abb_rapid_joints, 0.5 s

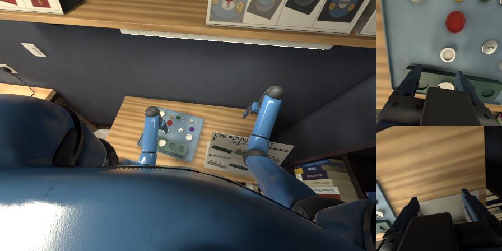R joints 7 26 88 0 -114 -7, 575 -277 211, 0 0 -100, 0 -100 0, 94. L joints 14 -3 104 0 -101 -17, 405 297 84, 0 0 -100, -5 -100 0, 74. Torso joints 806. Base. Camera 92 16 892, 44 11 -89, 25 -97 0
T_ROB_R: MoveAbsJ [7.1,26.1,87.7,0.0,-113.8,-7.1], vmax, fine, tool0;
T_ROB_R: g_MoveTo 94.0;
T_ROB_L: MoveAbsJ [14.1,-3.3,103.9,0.0,-100.6,-17.1], vmax, fine, tool0;
T_ROB_L: g_MoveTo 74.2;
Set_torso [806.0];
Set_base [0.0,0.0,0.0];

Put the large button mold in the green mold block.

T_ROB_L: MoveAbsJ [16.0,10.1,87.8,-0.1,-97.7,-19.0], vmax, fine, tool0;
Set_base [-0.1,0.0,0.0];
